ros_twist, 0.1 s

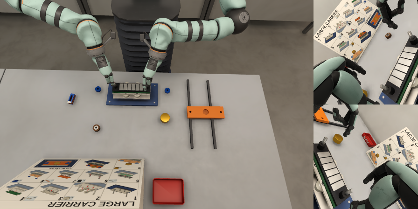R 427 -136 144, 0 0 -100, 93 36 0, 27, tips 13 12 104, 13 66 106, 5 37 63. L 432 23 142, 0 0 -100, -94 34 0, 49, tips 13 3 105, 13 -81 105, 6 -37 62. Base. Camera 814 41 792, -39 2 -92, -1 100 3

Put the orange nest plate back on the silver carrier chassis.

right_twist: {linear: {x: -0.039, y: -0.178, z: 0.001}, angular: {x: 0.00, y: -0.01, z: 0.58}}
right_gripper: {position: 0.027}
right_thumb: {thumb_x: 0.000, thumb_y: 0.000, thumb_z: 0.000}
right_index: {index_x: 0.000, index_y: 0.000, index_z: 0.000}
right_middle: {middle_x: 0.000, middle_y: 0.000, middle_z: 0.000}
left_twist: {linear: {x: 0.073, y: 0.233, z: 0.040}, angular: {x: 0.00, y: -0.01, z: 0.27}}
left_gripper: {position: 0.049}
left_thumb: {thumb_x: 0.000, thumb_y: 0.000, thumb_z: 0.000}
left_index: {index_x: 0.000, index_y: 0.000, index_z: 0.000}
left_middle: {middle_x: 0.000, middle_y: 0.000, middle_z: 0.000}
cmd_vel: {linear: {x: 0.000, y: 0.000}, angular: {z: 0.00}}
